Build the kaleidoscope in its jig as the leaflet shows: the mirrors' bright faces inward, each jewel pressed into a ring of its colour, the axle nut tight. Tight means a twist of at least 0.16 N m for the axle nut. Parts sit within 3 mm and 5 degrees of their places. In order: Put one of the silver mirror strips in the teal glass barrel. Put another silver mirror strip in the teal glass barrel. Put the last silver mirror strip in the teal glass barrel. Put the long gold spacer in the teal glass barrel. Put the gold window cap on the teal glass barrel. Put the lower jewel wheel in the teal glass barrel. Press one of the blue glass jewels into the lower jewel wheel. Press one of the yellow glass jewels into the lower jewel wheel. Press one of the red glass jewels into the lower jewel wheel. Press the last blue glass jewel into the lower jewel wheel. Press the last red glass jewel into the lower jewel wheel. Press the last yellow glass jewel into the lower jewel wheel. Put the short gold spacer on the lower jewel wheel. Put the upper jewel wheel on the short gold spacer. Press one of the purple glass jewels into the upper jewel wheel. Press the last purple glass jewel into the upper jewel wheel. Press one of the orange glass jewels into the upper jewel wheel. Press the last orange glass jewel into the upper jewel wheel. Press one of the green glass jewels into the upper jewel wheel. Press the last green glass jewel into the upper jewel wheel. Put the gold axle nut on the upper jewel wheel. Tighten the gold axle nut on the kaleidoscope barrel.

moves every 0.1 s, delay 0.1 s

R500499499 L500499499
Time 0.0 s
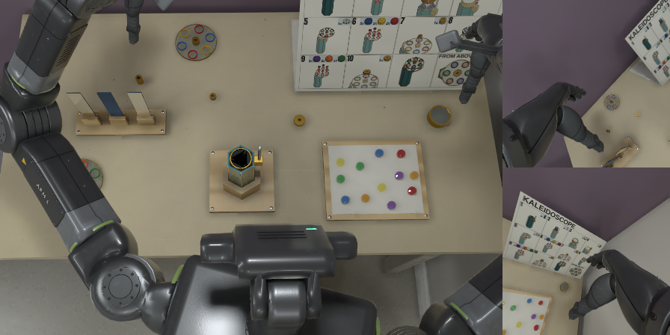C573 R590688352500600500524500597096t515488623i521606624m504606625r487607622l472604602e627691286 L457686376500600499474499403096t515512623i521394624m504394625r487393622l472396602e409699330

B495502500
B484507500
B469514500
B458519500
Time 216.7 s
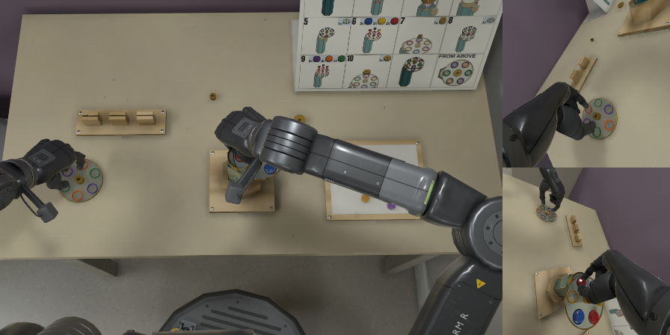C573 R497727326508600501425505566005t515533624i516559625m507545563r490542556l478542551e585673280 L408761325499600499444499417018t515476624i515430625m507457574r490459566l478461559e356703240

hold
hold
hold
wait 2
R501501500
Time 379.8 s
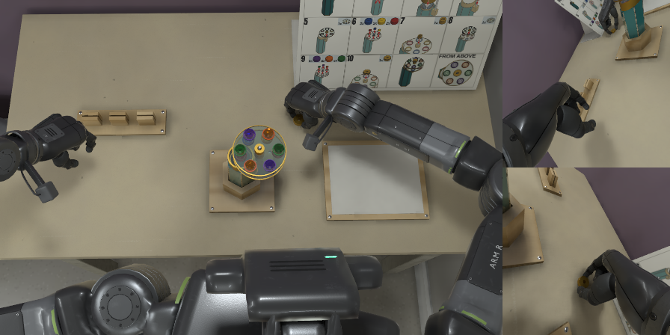C573 R529771362500600500428500569010t515529624i515563625m507544568r490541561l479540555e609702301 L418742330499600499434498425013t515473625i515433625m507456574r490460566l479461560e381702240

hold
Rm500500497r500501497l500501498
hold
Rm500500497r500501497l500501498
hold
R501496499
R501492499m500501499r499501499l500501499
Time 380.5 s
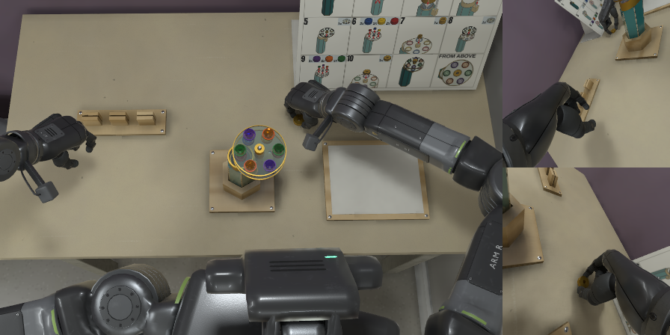C573 R529771362500600500428500569010t515529624i515563625m507544564r490542557l478541552e609702301 L418742330499600499434498425013t515473625i515433625m507456574r490460566l479461560e381702240

R501487500
R501483500
R501475499
R501468498500501500500
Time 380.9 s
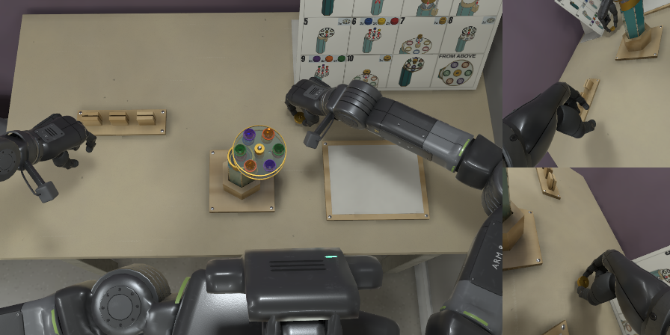C573 R529765362500600500428500569010t515529624i515563625m507545563r490542556l478542551e610698301 L418742330499600499434498425013t515473625i515433625m507456574r490460566l479461560e381702240

R502465497500504500500
R503464496500506500500
R504464495500507500500
R504465494500507500500
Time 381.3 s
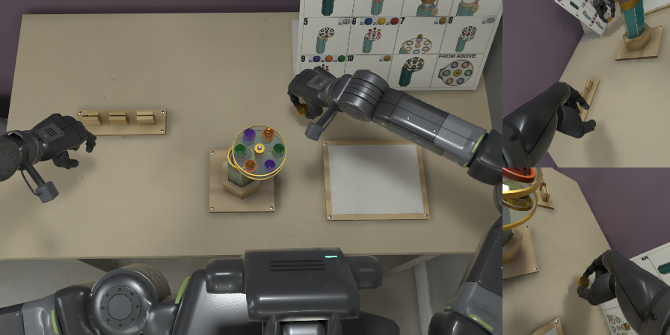C573 R529753362500600500431500573010t515529624i515563625m507545563r490542556l478542551e612692300 L418742330499600499434498425013t515473625i515433625m507456574r490460566l479461560e381702240

R502465493500507500500
R499465492500507500500
R496466490500507500500
R494467489500507500500
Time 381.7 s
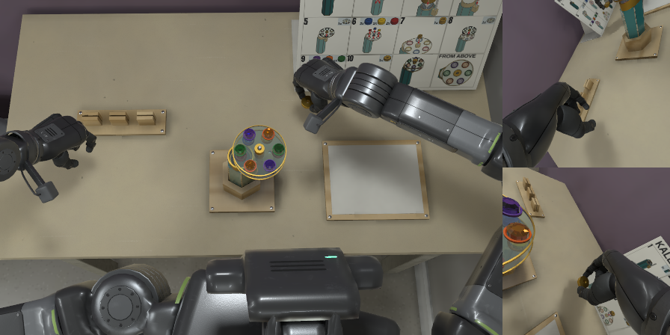C573 R530736358500600501440499580010t515529624i515563625m507545563r490542556l478542551e613682298 L418742330499600499434498425013t515473625i515433625m507456574r490460566l479461560e381702240

R493468488499507500500e494475498
R492468488499507500500 Le500500500
R491468488500507500500
R491471487500507500500
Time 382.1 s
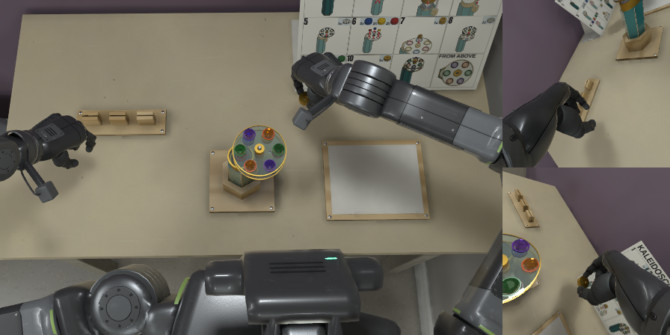C573 R527724354500600501448499585010t515529624i515563625m507545563r490542556l478542551e612674297 L418741330499600499434499425013t515473625i515433625m507456574r490460566l479461560e381702240

R490472485500507500500
R488476483500508500500
R485481480500508500500
R482486478500508499500
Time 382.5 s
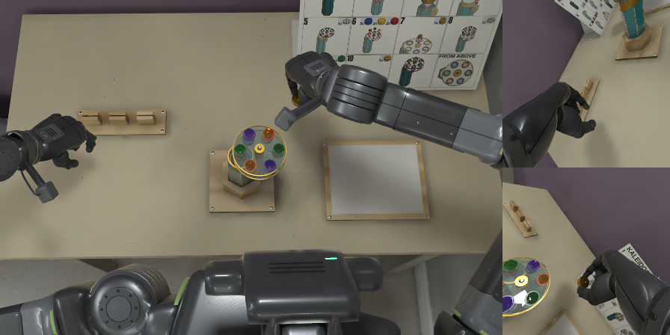C573 R523714348500600501457499590010t515529624i515563625m507545563r490542556l478542551e609666296 L418742330499600499434498425013t515473625i515433625m507456574r490460566l479461560e381702240

R480489476500509500500
R479492474500509500500
R479497473499509500500e476481501
R480501475499508500500 Le500500500
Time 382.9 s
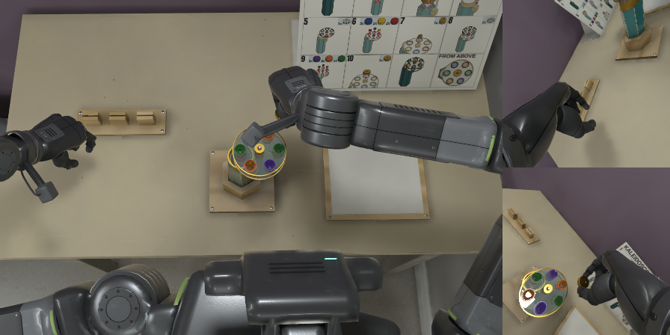C573 R513709337500600501471499596010t515529624i515563625m507545563r490542556l478542551e599656297 L418741330498600499434498425013t515473625i515433625m507456574r490460566l479461560e381703240

R483506478500507500500
R487508483500505500500
R493513489499503500500
R498512495
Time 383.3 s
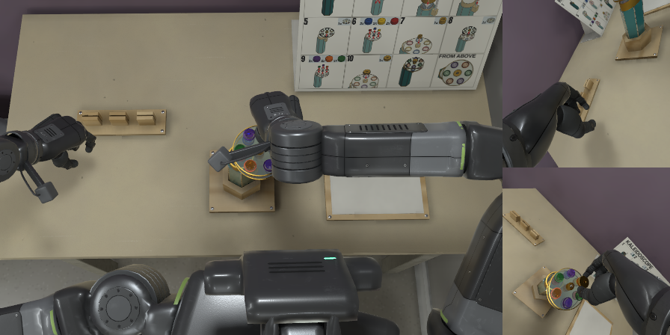C573 R507711329500600501479499598010t515529624i515563625m507545563r490542556l478542551e593653298 L418741330499600499434499425013t515473625i515433625m507456574r490460566l479461560e381702240

R501508499
hold
R501500500500500500500
hold
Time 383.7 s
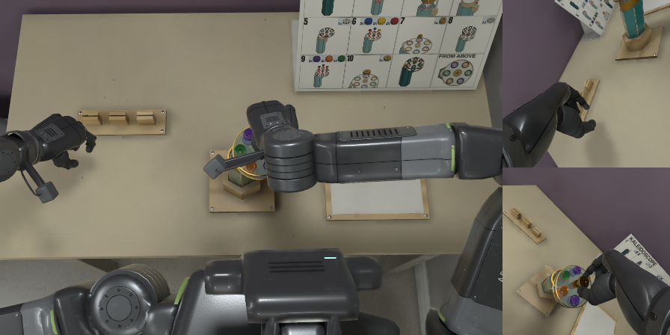C573 R506715328500600500480500598010t515529624i515563625m507545563r490542556l478542551e591654299 L418741330498600499434498425013t515473625i515433625m507456574r490460566l479461560e381702240

hold
Rt502513496
hold
R502499501
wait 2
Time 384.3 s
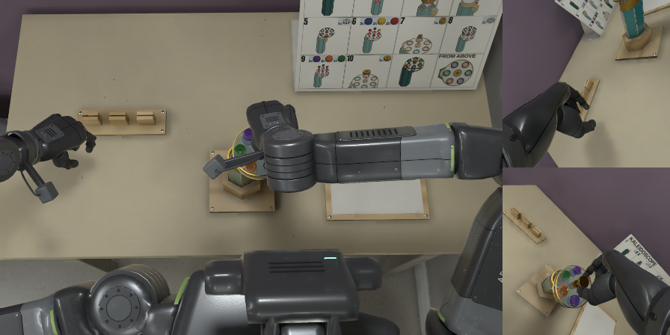C573 R506715328500600500480500598010t516529624i515564625m507545563r490542556l478542551e591654299 L418741330499600499434499425013t515473625i515433625m507456574r490460566l479461560e381702240

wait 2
R500501500
R500502499
R500502499
R500501499
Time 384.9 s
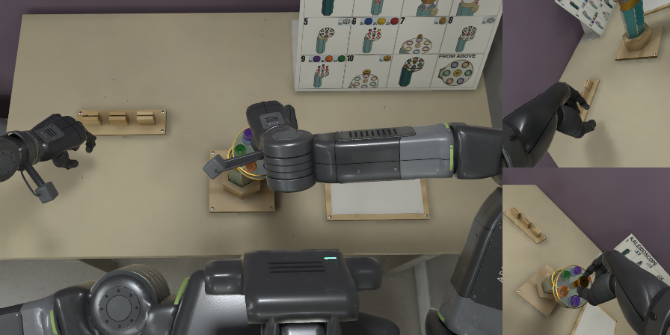C573 R506715328500600500480500598010t516529624i515564625m507545563r490542556l478542551e591654299 L418741330499600499434499425013t515473625i515433625m507456574r490460566l479461560e381702240

R500501499
R501501500
R501501500
R501501500
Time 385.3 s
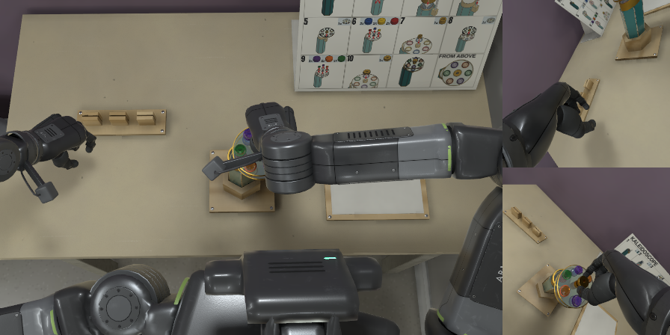C573 R506716328500600500480500598010t516529624i515564625m507545563r490542556l478542551e591654299 L418741330499600499434499425013t515473625i515433625m507456574r490460566l479461560e381702240

R501501500
hold
R501500500
R501501500
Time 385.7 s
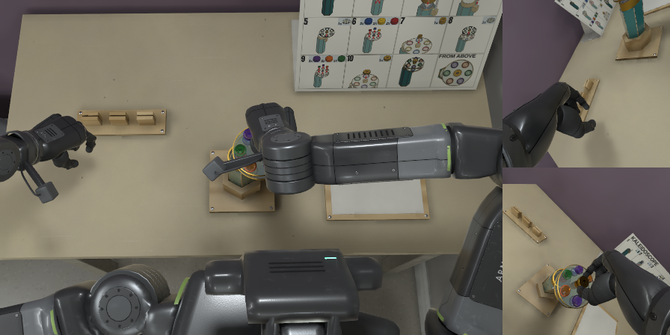C573 R506717328500600500480500598010t516529624i515563625m507545563r490542556l478542551e591655299 L418741330499600499434499425013t515473625i515433625m507456574r490460566l479461560e381702240

hold
R501501500
hold
R501499500
hold
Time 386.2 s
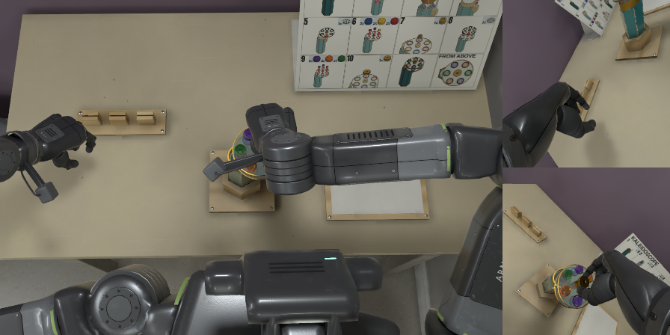C573 R506717328500600500480500598010t516529624i515563625m507545563r490542556l478542551e591655299 L418741330499600499434499425013t515473625i515433625m507456574r490460566l479461560e381702240

hold
Rt500513497
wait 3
R501500500
hold
R501501500500504500500
R501501500500509500500
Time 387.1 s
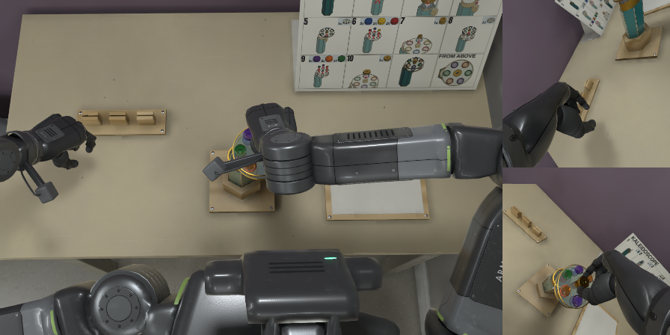C573 R506717328500600500480500598010t516529624i515563625m507545563r490542556l478542551e591655299 L418741330499600499434499425013t515473625i515433625m507456574r490460566l479461560e381702240

R501500500500515500500
R501500500500518500500
R501501500500520500500
R501501500500520500500
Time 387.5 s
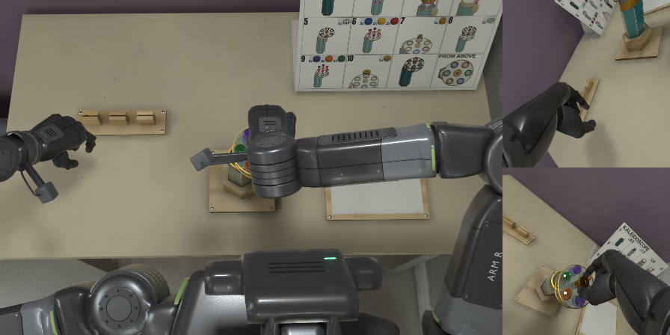C573 R506717328500600500502500600010t514529624i515563625m507545563r490542556l478542551e586653300 L418741330499600499434499425013t515473625i515433625m507456574r490460566l479461560e381702240

R501500500500520500500
R501500500500520500500
R501501500500521500500
R501501500500520499500
